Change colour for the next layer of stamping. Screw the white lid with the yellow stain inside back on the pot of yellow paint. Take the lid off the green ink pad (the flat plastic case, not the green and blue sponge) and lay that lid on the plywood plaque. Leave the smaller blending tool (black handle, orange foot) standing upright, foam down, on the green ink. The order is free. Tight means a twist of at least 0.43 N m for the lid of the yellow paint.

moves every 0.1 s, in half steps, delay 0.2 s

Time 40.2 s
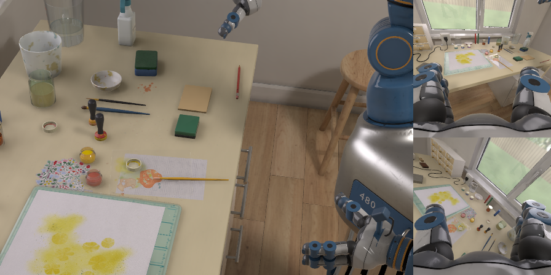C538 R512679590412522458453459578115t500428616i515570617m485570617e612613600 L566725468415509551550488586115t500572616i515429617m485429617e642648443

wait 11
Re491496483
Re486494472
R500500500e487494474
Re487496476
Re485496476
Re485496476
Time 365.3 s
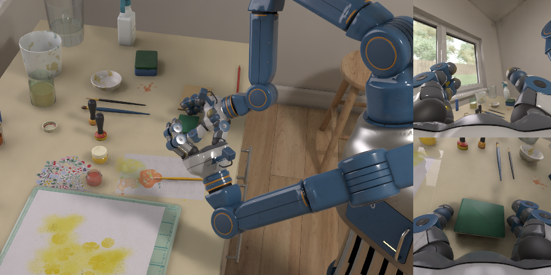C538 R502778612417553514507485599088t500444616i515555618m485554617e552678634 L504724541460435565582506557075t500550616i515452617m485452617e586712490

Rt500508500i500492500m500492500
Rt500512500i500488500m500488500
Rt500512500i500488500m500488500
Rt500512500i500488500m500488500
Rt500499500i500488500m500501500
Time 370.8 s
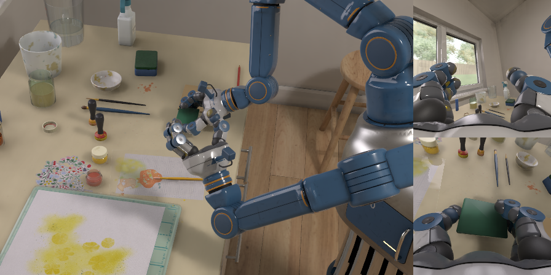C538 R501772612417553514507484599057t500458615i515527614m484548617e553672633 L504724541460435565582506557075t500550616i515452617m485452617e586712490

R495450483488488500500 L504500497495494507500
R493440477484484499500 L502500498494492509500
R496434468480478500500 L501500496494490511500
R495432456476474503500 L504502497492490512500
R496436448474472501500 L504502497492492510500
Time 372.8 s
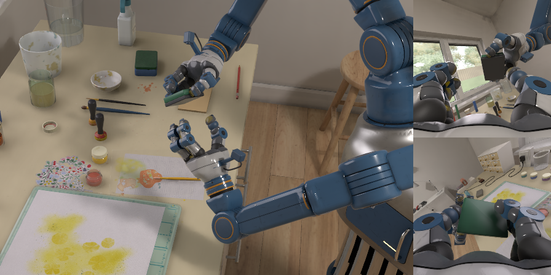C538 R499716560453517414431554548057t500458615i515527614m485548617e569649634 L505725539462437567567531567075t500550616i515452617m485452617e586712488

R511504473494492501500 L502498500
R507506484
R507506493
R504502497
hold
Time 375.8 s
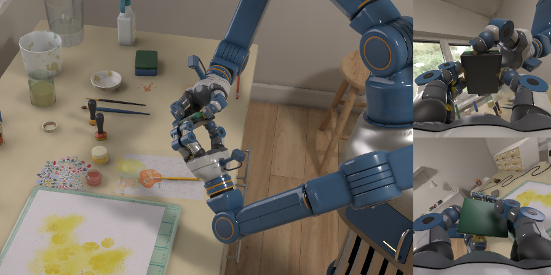C538 R504720544462509408426557536057t500458615i515527614m485548617e560660635 L505725539462437567567531567052t500537616i515464618m485463618e586712488

hold
Lt500490497i500509498m500510497
hold
Lm500510498
hold
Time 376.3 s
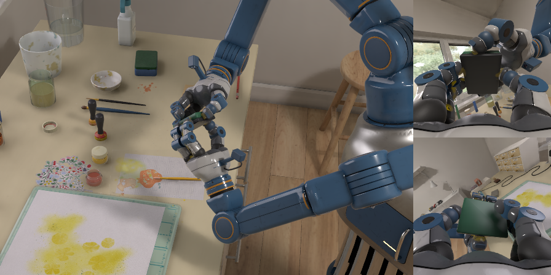C538 R504720544462509408426557536057t500458615i515527614m485548617e560660635 L505725539462437567567531567050t500536615i515464617m485463617e586712488

hold
hold
hold
L502502500
hold
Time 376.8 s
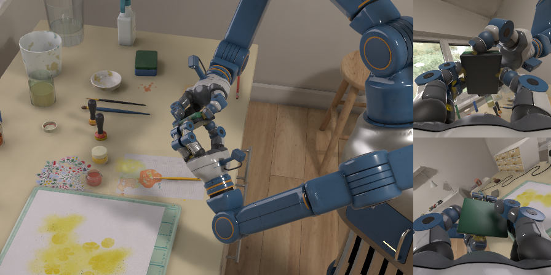C538 R504720544462509408426557536057t500458615i515527614m485548617e560660635 L505725539462437567567531567050t500536615i515464617m485464617e586712488

hold
hold
hold
R500498500
hold
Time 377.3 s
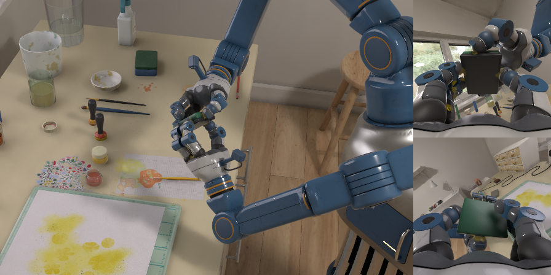C538 R504720544462509408426557536057t500458615i515527614m484548617e560660635 L505725539462437567567531567050t500536615i515464617m485464617e586712488

hold
hold
Rt500514497i500501500m504479496 Lt500488497i500511497m500512497
R498496502 Lt500487496i500512497
R497494507 Lm500513496
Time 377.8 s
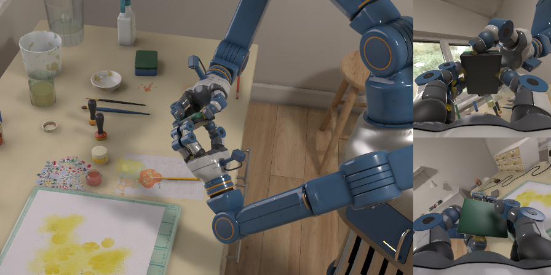C538 R504720544462509408426557536057t500458615i515527614m484548617e560660635 L505725539462437567567531567050t500536615i515464617m485464618e586712488

R495492507t500513498i500501501m504478496
R497494507
R497494507t500512498
R498494509
R498492509
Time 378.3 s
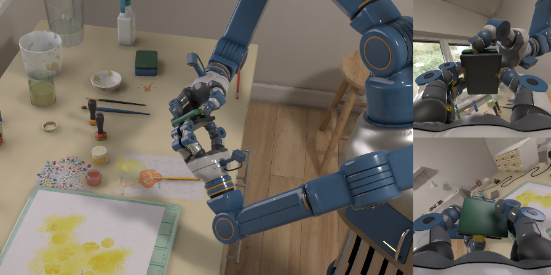C538 R503719545462508408426557536058t500458616i515528615m485548617e561659635 L506725539462437568567531567050t500536615i515464617m485464617e586712488

R496490509
R494490509
R496490509e507498505
R497494507e505502505
hold
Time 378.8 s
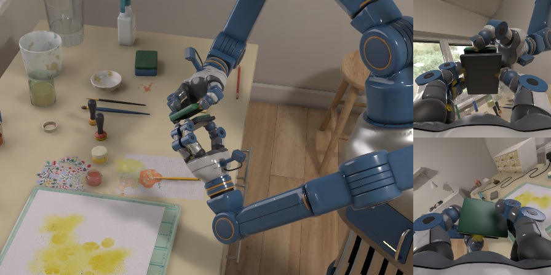C538 R502717548462509408426557536058t500458616i515529615m485548617e562656634 L505725539462437567567531567050t500536615i515464617m484464617e586712488

hold
hold
hold
hold
hold
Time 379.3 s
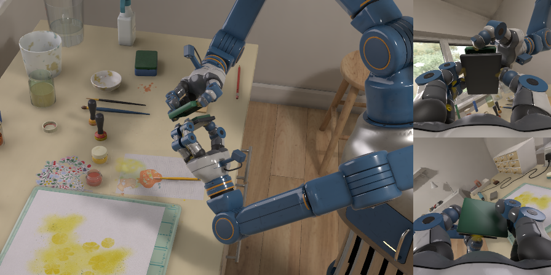C538 R501716549462509408426557536058t500458616i515529615m485548617e563656635 L505725539462437567567531567050t500536615i515464617m484464617e586712488

hold
hold
hold
Rm502479497
hold
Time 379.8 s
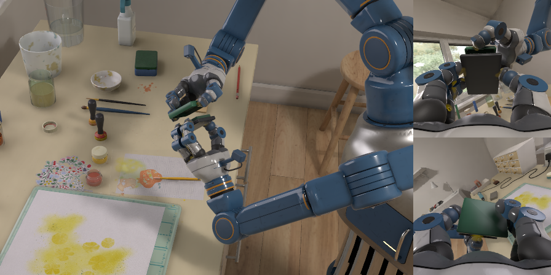C538 R501716549462509408426557536058t500458616i515529615m485548617e563656635 L505725539462437567567531567050t500536615i515464617m484464617e586712488

hold
hold
hold
hold
hold
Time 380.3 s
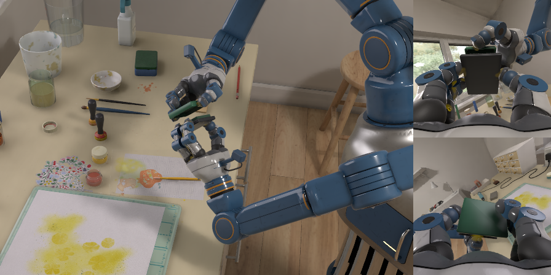C538 R501716549462509408426557536058t500458616i515529615m485548617e563656635 L505725539462437567567531567050t500536615i515464617m484464617e586712488

hold
hold
hold
hold
hold
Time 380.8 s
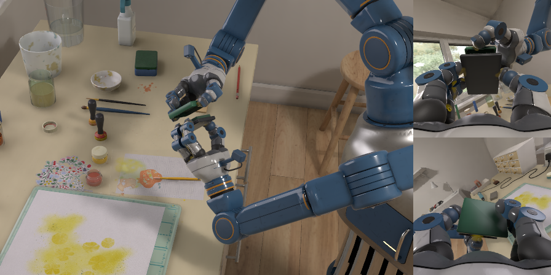C538 R501716549462509408426557536058t500458616i515529615m485548617e563656635 L505725539462437567567531567050t500536615i515464617m484464617e586712488

hold
hold
hold
hold
hold
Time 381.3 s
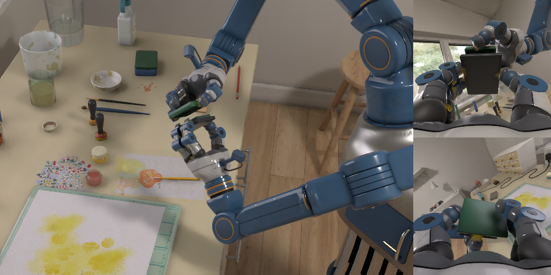C538 R501716549462509408426557536058t500458616i515529615m485548617e563656635 L505725539462437567567531567050t500536615i515464617m484464617e586712488

hold
hold
hold
hold
hold
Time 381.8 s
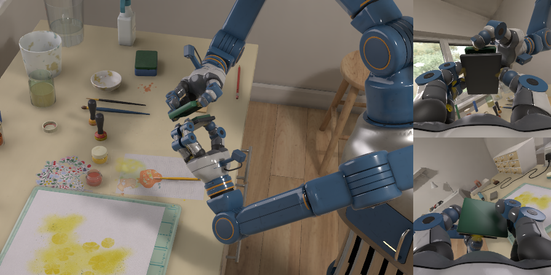C538 R501716549462509408426557536058t500458616i515529615m485548617e563656635 L505725539462437567567531567050t500536615i515464617m484464617e586712488

hold
hold
hold
hold
hold
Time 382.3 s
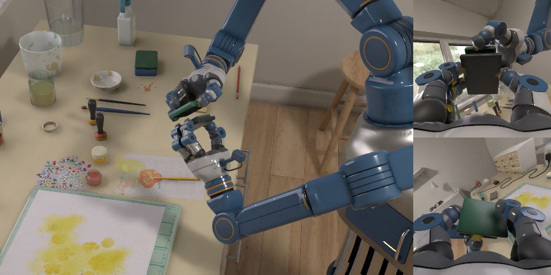C538 R501716549462509408426557536058t500458616i515529615m485548617e563656635 L505725539462437567567531567050t500536615i515464617m484464617e586712488

hold
hold
hold
hold
hold
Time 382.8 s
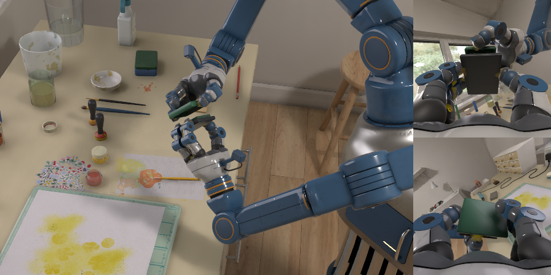C538 R501716549462509408426557536058t500458616i515529615m485548617e563656635 L505725539462437567567531567050t500536615i515464617m484464617e586712488

hold
hold
hold
hold
hold
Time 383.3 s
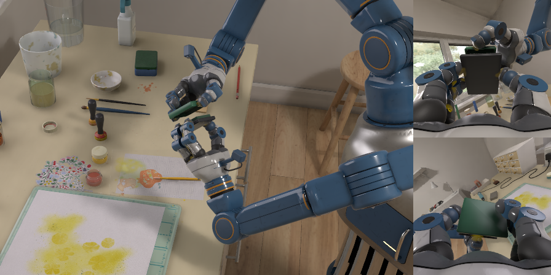C538 R501716549462509408426557536058t500458616i515529615m485548617e563656635 L505725539462437567567531567050t500536615i515464617m484464617e586712488

hold
hold
hold
hold
hold
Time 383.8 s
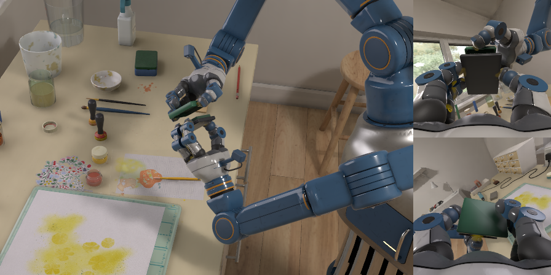C538 R501716549462509408426557536058t500458616i515529615m485548617e563656635 L505725539462437567567531567050t500536615i515464617m484464617e586712488

hold
hold
hold
hold
hold
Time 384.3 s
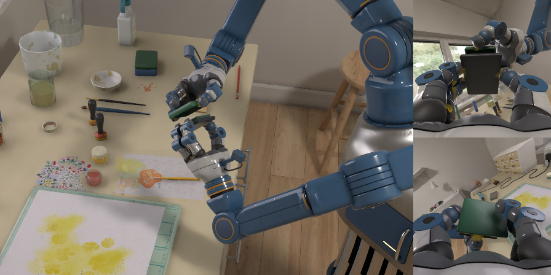C538 R501716549462509408426557536058t500458616i515529615m485548617e563656635 L505725539462437567567531567050t500536615i515464617m484464617e586712488

hold
Rm501479497
Li501512497m501512497
hold
hold
